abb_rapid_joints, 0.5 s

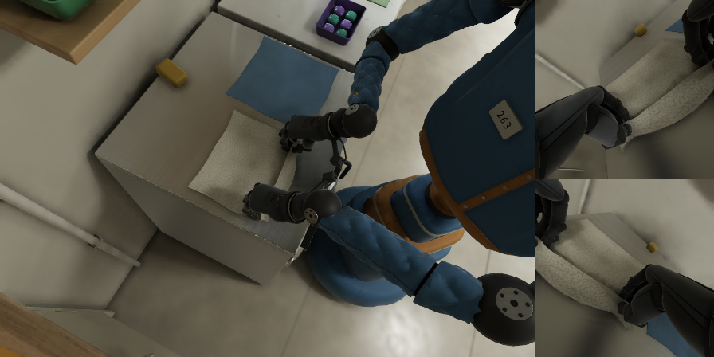R joints 19 30 -44 115 -7 -104 85, 429 -237 868, 3 -2 -100, 72 -69 4, 1, tips 19 43 120, 25 60 124, 6 61 124, -13 56 121. L joints 73 -1 -103 59 -124 34 -145, 558 -106 867, 3 -2 -100, -72 69 -4, 0, tips 18 -42 120, 25 -59 124, 6 -59 123, -13 -55 121. Torso joints 439. Camera 694 107 1618, -21 -34 -92, -94 32 9
T_ROB_R: MoveAbsJ [18.8,29.6,-44.0,115.5,-7.1,-104.0,85.3], vmax, fine, tool0;
T_ROB_R: g_MoveTo 0.8;
T_ROB_R: Set_thumb [18.8,43.2,119.8];
T_ROB_R: Set_index [24.7,60.0,124.1];
T_ROB_R: Set_middle [5.6,60.9,124.1];
T_ROB_R: Set_ring [-13.3,55.7,121.5];
T_ROB_L: MoveAbsJ [73.1,-0.7,-103.3,58.8,-123.7,33.9,-145.0], vmax, fine, tool0;
T_ROB_L: g_MoveTo 0.2;
T_ROB_L: Set_thumb [17.9,-42.1,120.2];
T_ROB_L: Set_index [24.6,-59.2,124.0];
T_ROB_L: Set_middle [5.6,-58.6,123.0];
T_ROB_L: Set_ring [-13.3,-55.1,121.0];
Set_torso [439.0];

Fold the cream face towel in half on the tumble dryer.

T_ROB_R: MoveAbsJ [30.7,37.6,-59.8,115.2,4.3,-104.1,99.3], vmax, fine, tool0;
T_ROB_R: g_MoveTo 0.0;
T_ROB_R: Set_thumb [20.8,63.5,110.1];
T_ROB_R: Set_index [23.7,42.4,117.1];
T_ROB_R: Set_middle [5.6,51.0,120.1];
T_ROB_R: Set_ring [-13.5,55.9,121.3];
T_ROB_L: MoveAbsJ [73.0,-0.7,-103.4,58.5,-123.4,34.0,-145.3], vmax, fine, tool0;
T_ROB_L: g_MoveTo 0.0;
T_ROB_L: Set_thumb [20.9,-64.6,109.7];
T_ROB_L: Set_index [23.1,-40.9,116.8];
T_ROB_L: Set_middle [5.6,-50.5,120.9];
T_ROB_L: Set_ring [-13.3,-53.9,121.0];
Set_torso [437.9];
